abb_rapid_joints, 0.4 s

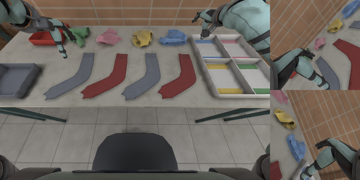R joints 68 70 -35 100 68 -74 44, 671 -314 183, 37 -22 -90, 91 29 30, 81, tips 13 -10 103, 18 89 104, 3 90 105. L joints 75 83 -33 125 109 -108 94, 501 252 213, 0 0 -100, -100 0 0, 81, tips 13 10 103, 18 -89 104, 3 -90 105. Torso joints 155. Base. Head 0 49. Camera 194 0 446, 46 0 -89, 0 -100 0
T_ROB_R: MoveAbsJ [67.6,70.5,-34.6,99.5,67.7,-74.0,44.4], vmax, fine, tool0;
T_ROB_R: g_MoveTo 80.6;
T_ROB_R: Set_thumb [12.7,-10.4,103.3];
T_ROB_R: Set_index [17.8,89.1,104.2];
T_ROB_R: Set_middle [3.4,89.6,105.2];
T_ROB_L: MoveAbsJ [75.0,82.8,-32.6,125.2,109.1,-107.9,93.8], vmax, fine, tool0;
T_ROB_L: g_MoveTo 80.6;
T_ROB_L: Set_thumb [12.7,10.3,103.3];
T_ROB_L: Set_index [17.8,-89.0,104.3];
T_ROB_L: Set_middle [3.4,-89.5,105.2];
Set_torso [155.4];
Set_base [0.0,0.0,0.0];
Set_head [0.0,48.7];

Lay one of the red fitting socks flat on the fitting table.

T_ROB_R: MoveAbsJ [69.3,68.9,-33.5,95.0,87.0,-91.3,60.7], vmax, fine, tool0;
T_ROB_R: Set_thumb [12.6,-10.2,103.3];
T_ROB_R: Set_index [17.8,89.0,104.3];
T_ROB_R: Set_middle [3.4,89.4,105.3];
T_ROB_L: MoveAbsJ [75.2,82.9,-32.6,125.2,109.4,-108.0,93.8], vmax, fine, tool0;
Set_torso [154.5];
Set_base [-0.1,0.0,0.0];
